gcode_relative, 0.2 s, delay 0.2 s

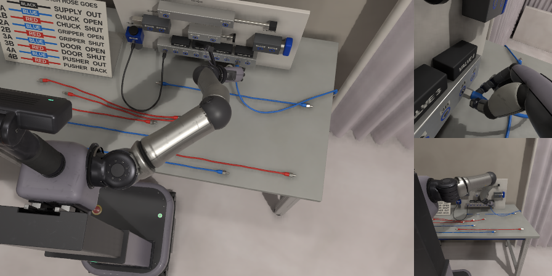R 538 -441 854, 58 -5 -81, -9 -100 0, 0, tips 12 31 104, 13 50 105, 6 37 53, -8 36 47. Base. Camera -178 -425 2281, 30 4 -95, 9 -100 -2

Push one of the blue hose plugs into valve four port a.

G91 G1 X2.0 Y0.0 Z1.3
